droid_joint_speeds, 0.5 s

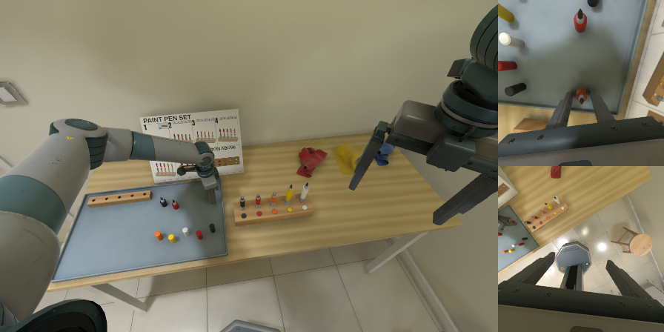R joints 100 47 -73 137 -67 101 -66, 394 -200 488, -1 0 -100, -34 -94 0, 128. L joints 72 35 -112 79 79 -56 -5, 621 274 26, 0 0 -100, 82 57 0, 44. Torso joints 891. Base. Camera 134 15 814, 65 13 -75, 19 -98 0

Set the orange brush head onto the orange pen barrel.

[0.00, 0.00, 0.00, 0.00, 0.00, 0.00, 0.00, 0.00, 0.02, 0.00, -0.04, 0.00, 0.02, 0.02, 0.00, 1.00, 0.000, 0.000, 0.000, 0.000]
